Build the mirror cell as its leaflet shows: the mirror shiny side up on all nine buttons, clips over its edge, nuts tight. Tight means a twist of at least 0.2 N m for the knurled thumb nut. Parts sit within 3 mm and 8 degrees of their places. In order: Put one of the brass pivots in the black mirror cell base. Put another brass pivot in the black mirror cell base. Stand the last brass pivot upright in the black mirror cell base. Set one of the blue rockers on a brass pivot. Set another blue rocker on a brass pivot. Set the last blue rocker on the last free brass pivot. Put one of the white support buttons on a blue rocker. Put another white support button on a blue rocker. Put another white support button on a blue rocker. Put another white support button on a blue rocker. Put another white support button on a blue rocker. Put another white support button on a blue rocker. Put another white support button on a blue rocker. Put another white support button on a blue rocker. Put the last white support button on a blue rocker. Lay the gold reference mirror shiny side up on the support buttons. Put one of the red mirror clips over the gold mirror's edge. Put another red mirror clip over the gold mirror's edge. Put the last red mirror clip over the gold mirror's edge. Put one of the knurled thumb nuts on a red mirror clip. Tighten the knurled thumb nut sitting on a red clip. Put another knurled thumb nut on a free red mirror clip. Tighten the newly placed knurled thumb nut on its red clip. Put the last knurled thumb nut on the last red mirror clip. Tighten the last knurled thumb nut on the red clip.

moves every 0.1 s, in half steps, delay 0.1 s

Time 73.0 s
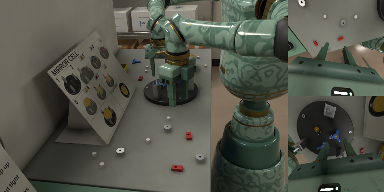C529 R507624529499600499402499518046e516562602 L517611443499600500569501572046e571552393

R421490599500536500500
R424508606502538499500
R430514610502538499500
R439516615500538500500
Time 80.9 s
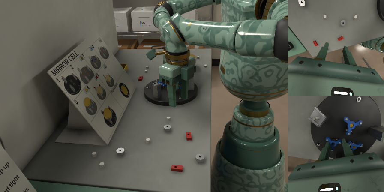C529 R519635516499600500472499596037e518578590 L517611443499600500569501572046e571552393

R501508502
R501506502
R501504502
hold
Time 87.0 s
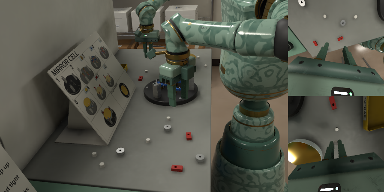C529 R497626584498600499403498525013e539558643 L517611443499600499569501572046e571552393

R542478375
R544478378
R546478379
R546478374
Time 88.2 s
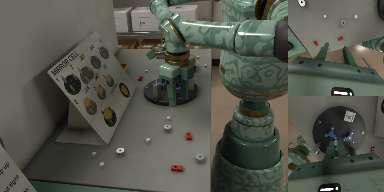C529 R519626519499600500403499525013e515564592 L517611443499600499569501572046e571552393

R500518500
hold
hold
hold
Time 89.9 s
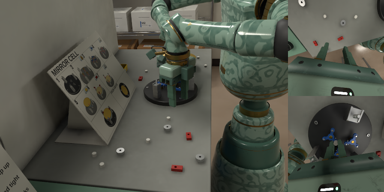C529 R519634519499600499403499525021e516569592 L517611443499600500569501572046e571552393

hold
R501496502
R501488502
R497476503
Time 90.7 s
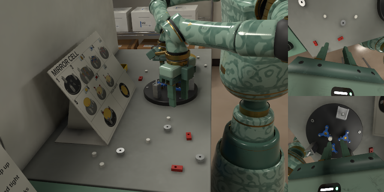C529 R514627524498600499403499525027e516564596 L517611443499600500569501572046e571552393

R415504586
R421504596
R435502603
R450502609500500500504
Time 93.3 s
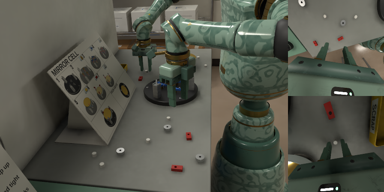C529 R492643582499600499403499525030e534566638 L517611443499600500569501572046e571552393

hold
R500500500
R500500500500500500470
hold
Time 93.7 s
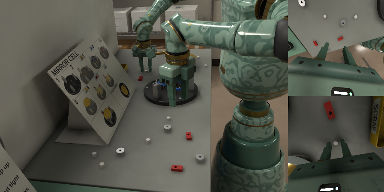C529 R492644582499600499403499525029e534567637 L517611443499600500569501572046e571552393

hold
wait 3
R503486500
R506474498
R528462490
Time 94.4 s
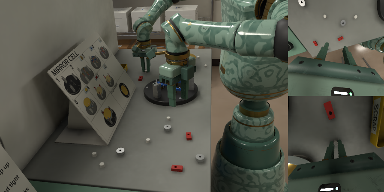C529 R492643582499600499403499525013e534566638 L517611443499600499569501572046e571552393

R555458478
R583460463
R601466450
R602470432
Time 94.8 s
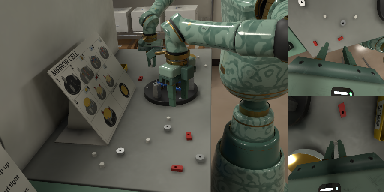C529 R502635578498600499403499525013e536563640 L517611443499600500569501572046e571552393

R589470416
R565470400
R543470389
R524474387
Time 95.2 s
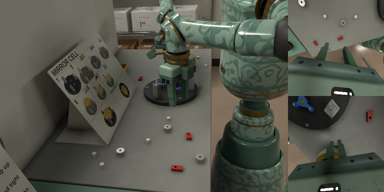C529 R520629561498600499403499525013e530562633 L517611443499600499569501572046e571552393

R507480398
R502496421
R501512448
R501524473
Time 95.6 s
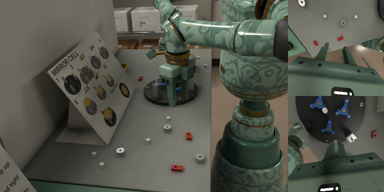C529 R523625540499600499403499525013e520563613 L517611443499600499569501572046e571552393

R500524490
R500516497
hold
hold
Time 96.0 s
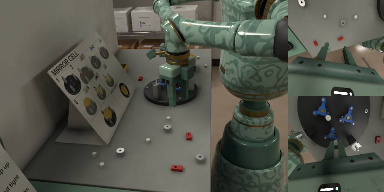C529 R523630537499600499403499525013e519566610 L517611443499600499569501572046e571552393

hold
R500504503
R500508503
R500510503
R498512501
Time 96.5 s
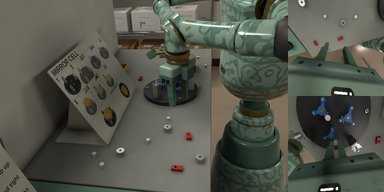C529 R523631537499600499403499525013e519567610 L517611443499600500569501572046e571552393

R501512502
R503510500
R503506500
R502504499
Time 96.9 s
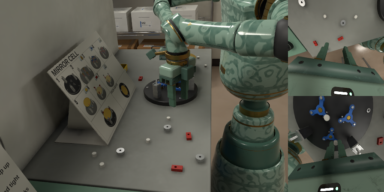C529 R523633537499600499403499525013e519568610 L517611443499600500569501572046e571552393

hold
hold
R501500502
hold
hold
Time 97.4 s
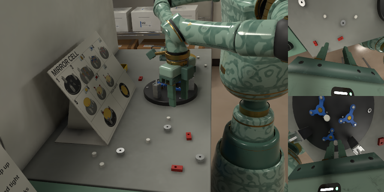C529 R523634537499600499403499525013e519569610 L517611443499600500569501572046e571552393

hold
R500500500500500500514
R500500500500500500509
hold
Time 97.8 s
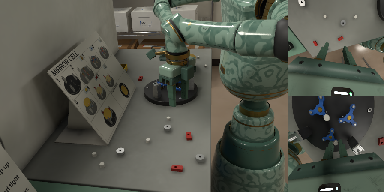C529 R523634537499600499403499525027e519569610 L517611443499600500569501572046e571552393

hold
R500492500 L499502506500500500503
R500480500 L499510514
R501458507 L494520531500500500492
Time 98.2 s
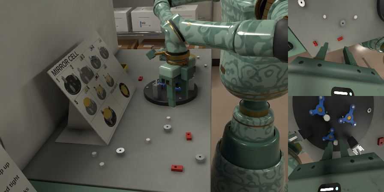C529 R523633537499600499403499525022e519568610 L517612443499600499569501572049e571552393

R501436517 L492530550
R493432545 L488542570500500500491
R483446584 L483552586
R476462613 L481558593500500500494
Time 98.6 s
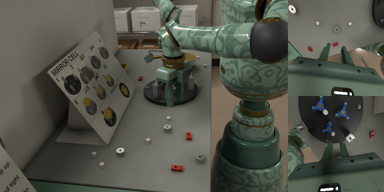C529 R522621543499600499403499524022e520561615 L514620455499600499569501572036e562553397

R478472624 L481560591
R481476627 L486556574
R480478630 L492548550
R479478632 L496540527
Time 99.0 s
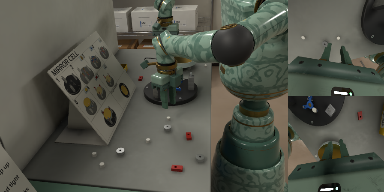C529 R517615569499600498403499524022e534555638 L511632472500600499570501572030e546559408

R476476628 L499532511
R475476621 L500522503
R478480606
R485484582
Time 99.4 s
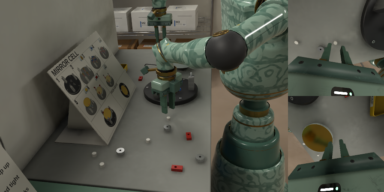C529 R512610595499600498403499525022e553552654 L510638474499600499569501572030e543563412

R490490554
R494496531
hold
hold
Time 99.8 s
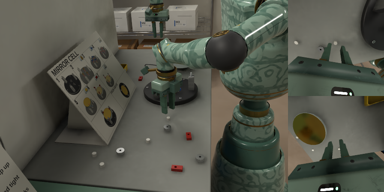C529 R510608605499600498403499525022e561552658 L510638474499600499569501572030e543563411

L500500500
hold
L500504500
L500512500
L500524500
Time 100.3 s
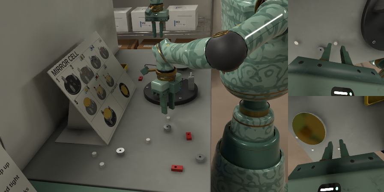C529 R510608605499600499403499525022e561552658 L510638474499600499569501572030e543563412

L498532501
L497532500
L499528498
L500518500
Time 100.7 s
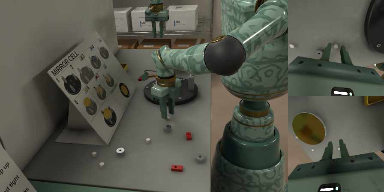C529 R510609605499600499403499525022e561552658 L510644474499600499569501572030e542567413

L500510500
hold
hold
L502498499500500500470
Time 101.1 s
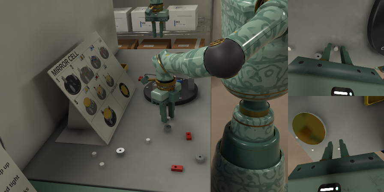C529 R510608605499600499403499525022e561552658 L510647474499600499569501572030e542568413

hold
hold
L500500500
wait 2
L503486500
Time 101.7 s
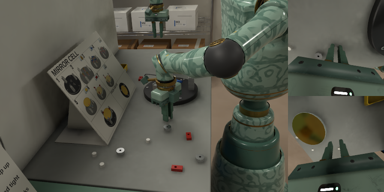C529 R510609605499600499403499525022e561552658 L510647474499600499569501572013e542568413

L502472506
L505456532
L510448562
L515448594
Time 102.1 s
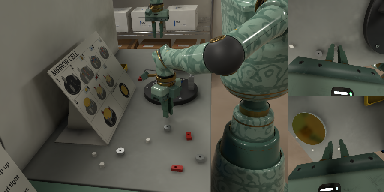C529 R510608605499600499403499525022e561552658 L510642477499600500569501572013e541566414

L517452615500500500500
L518456620
L518460613
L516482588
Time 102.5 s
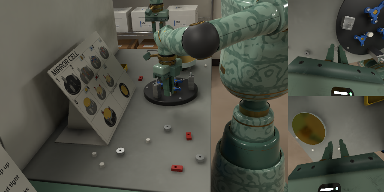C529 R510609605499600499403499525022e561552658 L513632498499600499569502572013e529560429

L511504561
L507520531
L502524509
L500516500
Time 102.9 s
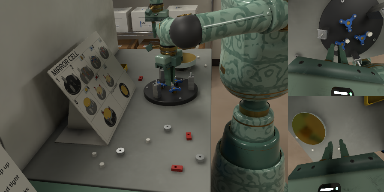C529 R510609605499600499403499525022e561552658 L516631512499600499569501572013e524559442

hold
hold
L498504501
L497508503
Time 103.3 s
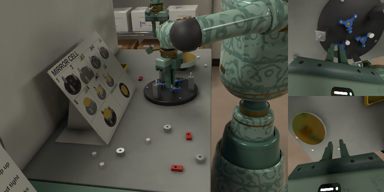C529 R510608605499600499403499525022e561552658 L516633513499600499569501572013e524561442

L498510504
L500508503
L502508499
L502508499
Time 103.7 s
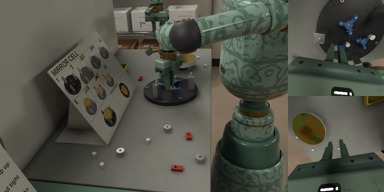C529 R510609605499600499403499525022e561552658 L515635513499600499569501572013e524562443

L502508499
L503506500
hold
hold
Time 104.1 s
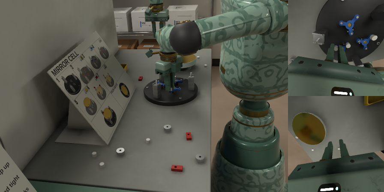C529 R510609605499600499403499525022e561552658 L515637513499600499569501572013e524563443

L502500499
hold
hold
hold
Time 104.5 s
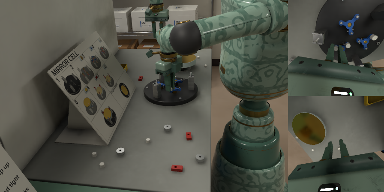C529 R510609605499600499403499525022e561552658 L516637513499600499569501572013e524563442

L500500500500500500514
L500500500500500500509
hold
hold
L502492499
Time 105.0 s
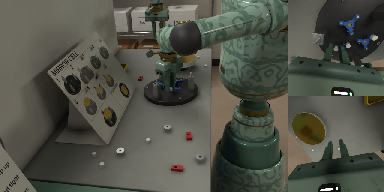C529 R510609605499600499403499525022e561552658 L515637513499600499569501572022e524563443

L502482499
L499470486
L489462462
L478466433500500500505
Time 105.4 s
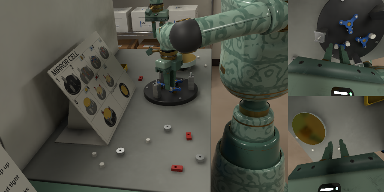C529 R510609605499600499403499525022e561552658 L515634512499600499569501572022e524561441

L469484406
L464500390
L461506384
L461506384
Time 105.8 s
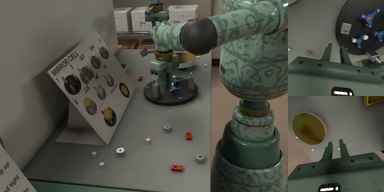C529 R510609605499600499403499525022e561552658 L509630494499600500569501572027e531558426

L461504384
L460502382498498501505
L459502384
L461504390
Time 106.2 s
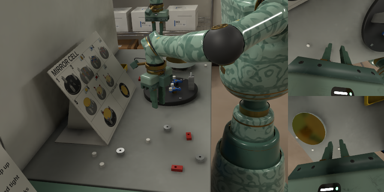C529 R510609605499600499403499525022e561552658 L501631470499600500569501572031e543560411

L463504398
L470508416
L478520438
L486528465498500501503
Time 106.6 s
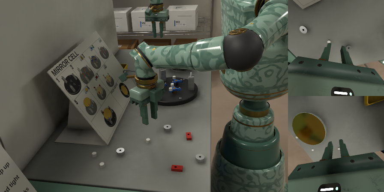C529 R510608605499600499403499525022e561552658 L493632448499600500569501572032e550561405

L493528485
L499520498500500500495
L500508500
hold
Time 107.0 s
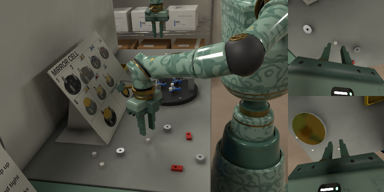C529 R510609605499600499403499525022e561552658 L491637444499600499569501572030e550564405

hold
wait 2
L500510500
L500520500
L500530500
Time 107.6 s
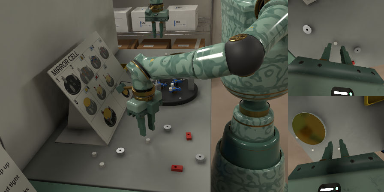C529 R510608605499600499403499525022e561552658 L491638444499600499569501572030e550564405

L499532498
L499530498
L500522500
L500512500
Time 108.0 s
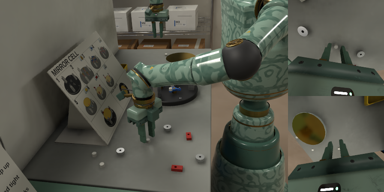C529 R510609605499600499403499525022e561552658 L491645444499600499569501572030e549567406

hold
hold
L502498499500500500470
hold
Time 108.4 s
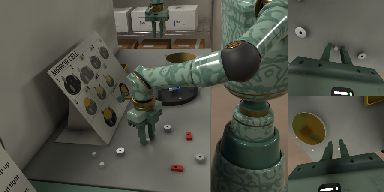C529 R510608605499600499403499525022e561552658 L491647444499600499569501572030e549568406

hold
hold
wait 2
L501488502
L505474506
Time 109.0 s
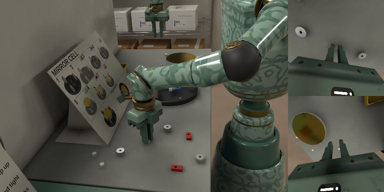C529 R510609605499600499403499525022e561552658 L491646443499600499569501572013e549568406

L514464530
L528462560
L542464592
L552470610
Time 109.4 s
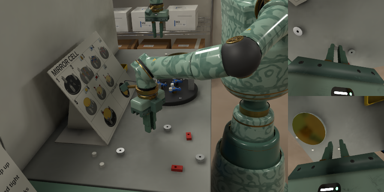C529 R510608605499600499403499525022e561552658 L495639452498600499569502572013e549565406

L558474618
L561476621
L556476622
L554478622e441480570
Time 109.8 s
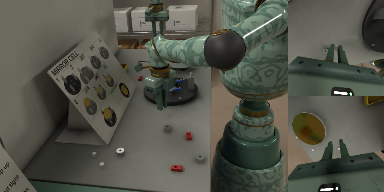C529 R510608605499600499403499525022e561552658 L507634477498600499569502572013e542563412

L552478620
L554478616
L552478607
L548480596
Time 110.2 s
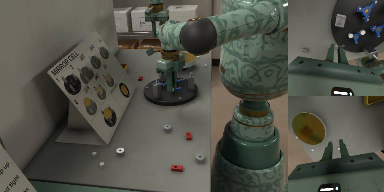C529 R510609605499600499403499525022e561552658 L517629501499600499569502572013e530558428

L539496572
L528514550
L515524524
L505524509
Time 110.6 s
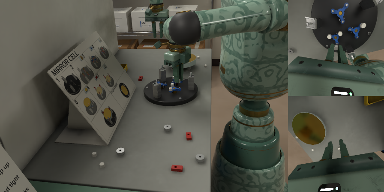C529 R510609605499600499403499525022e561552658 L525630515499600499569501572013e524557443

L500516500
hold
hold
hold
L502504499
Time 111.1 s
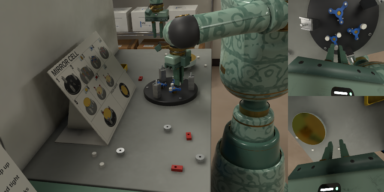C529 R510608605499600499403499525022e561552658 L525632515499600499569501572013e523559444

L502510499
L503512497
L503512497
L502510499
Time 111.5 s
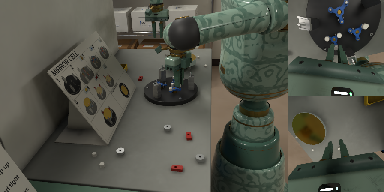C529 R510609605499600499403499525022e561552658 L525634515499600499569501572013e523561444

L500508500
L501506502
L503506500
hold
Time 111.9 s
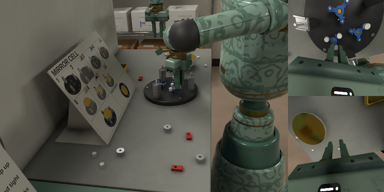C529 R510609605499600499403499525022e561552658 L525636515499600499569501572013e523562444

hold
hold
hold
L500500500500500500515
L500500500500500500509
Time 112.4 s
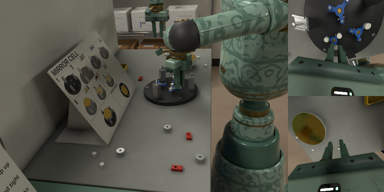C529 R510609605499600499403499525022e561552658 L525636515499600499569501572015e523562444

hold
hold
L503496500
L503486500
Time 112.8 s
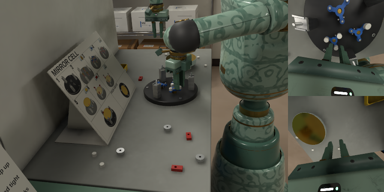C529 R510609605499600499403499525022e561552658 L525637515499600499569501572022e523563444

L500474497
L497458471
L494450443
R502498499 L490454410
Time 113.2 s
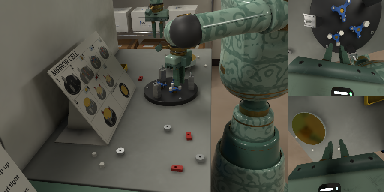C529 R510609605499600499403499525022e561552658 L525630511499600499569501572022e524559442

L487462384e558480388
L487466374e574488382
L488468372
L487468374
